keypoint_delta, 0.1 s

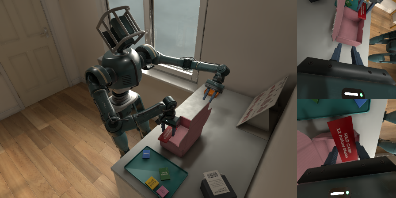R 83 797 769, -1 100 -1, -83 -1 55, 55. L 341 706 949, -51 71 -49, -77 -12 63, 30. Base. Camera 920, -2 59 81, 100 4 0

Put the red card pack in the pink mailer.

R541506535489499500513500499 L500500500 B500500500
